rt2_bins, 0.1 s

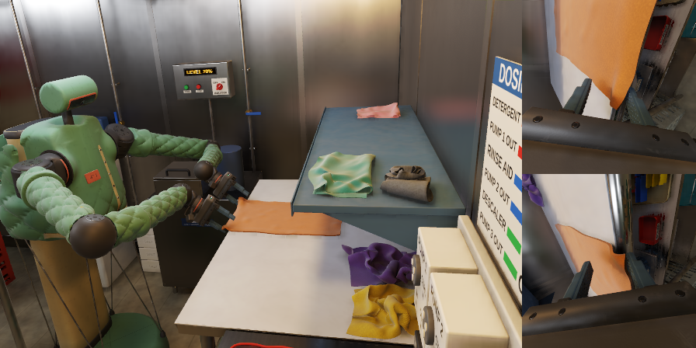R 697 -1 922, 79 14 -59, -58 -11 -81, 55. L 675 230 923, 80 0 -60, -60 0 -80, 55. Base. Camera 1306 -1340 1646, -30 89 -34, 95 30 -8

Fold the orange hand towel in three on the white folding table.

0 127 127 127 127 125 128 155 127 128 128 128 128 128 155 128 128 128
